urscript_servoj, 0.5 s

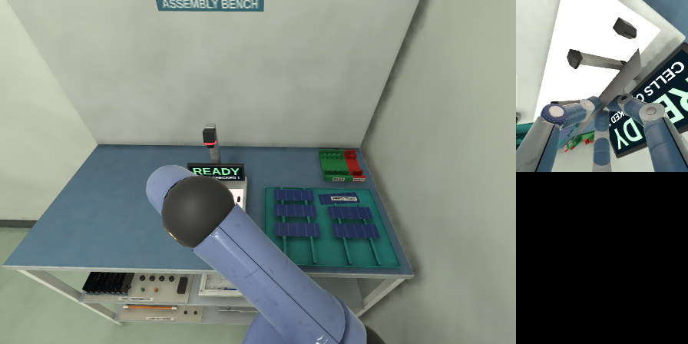R joints -60 47 -18 87 144 -45 -100, 550 319 90, 54 -31 -78, 82 -1 57, 7, tips 0 -9 147, 11 7 146, -10 6 147. Torso joints 570. Base. Head 0 46. Camera 21 151 736, 70 0 -72, 0 -100 0
servoj([-1.0553, 0.8248, -0.3207, 1.5131, 2.5168, -0.7790, -1.7393])
rq_move(243)
set_thumb([0.000, -0.009, 0.147])
set_index([0.011, 0.007, 0.146])
set_middle([-0.010, 0.006, 0.147])
set_torso([0.570])
set_base([0.000, 0.000, 0.0000])
set_head([0.0002, 0.7982])

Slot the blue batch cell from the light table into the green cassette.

servoj([-1.0549, 0.8044, -0.3187, 1.5235, 2.5135, -0.7874, -1.7440])
rq_move(255)
set_thumb([0.000, -0.008, 0.146])
set_index([0.005, 0.003, 0.147])
set_middle([-0.007, 0.005, 0.147])
